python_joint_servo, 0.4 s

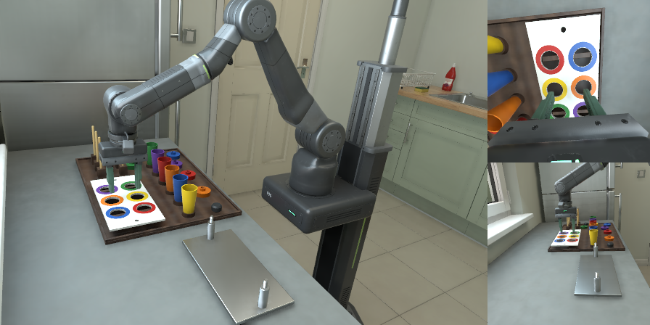R joints 1 49 69 0 62 -91, 644 -80 67, 0 0 -100, 100 0 0, 56. Torso joints 455. Base. Camera 836 800 523, -49 -78 -39, -86 50 9
arm.servo_j([0.024, 0.853, 1.212, -0.005, 1.076, -1.593])
arm.gripper.move(0.056)
torso.move(0.455)
base.move(0.000, 0.000, 0.000)

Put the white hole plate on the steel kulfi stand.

arm.servo_j([0.024, 0.907, 1.234, -0.004, 0.997, -1.592])
